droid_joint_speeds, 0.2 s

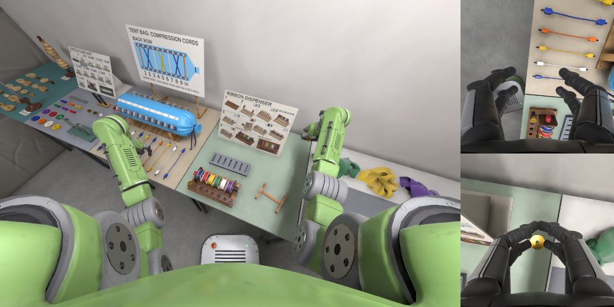R joints 25 9 56 36 33 -93 105, 637 -430 161, 39 -9 -91, -21 -98 1, 0, tips 18 -3 146, 18 7 146, -18 17 145, -18 -18 146. L joints 28 -14 68 62 124 137 -97, 466 421 187, 10 13 -99, 96 -28 6, 69, tips 18 43 147, 18 -43 147, -18 -43 147, -18 43 147. Torso joints 802. Base. Head 0 57. Camera 103 0 816, 54 0 -84, 0 -100 0

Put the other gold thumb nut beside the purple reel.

[0.06, -0.29, 0.22, 0.12, 0.37, -0.35, -0.56, 1.00, 0.000, 0.000, 0.000, 0.000, 0.000, 0.000, 0.000, 0.000, 0.000, 0.000, 0.000, 0.000, 0.00, 0.00, 0.00, 0.00, 0.00, 0.00, 0.00, 0.45, 0.000, 0.000, 0.000, 0.000, 0.000, 0.000, 0.000, 0.000, 0.000, 0.000, 0.000, 0.000, 0.000, 0.000, 0.000, 0.00, 0.00, 0.00]
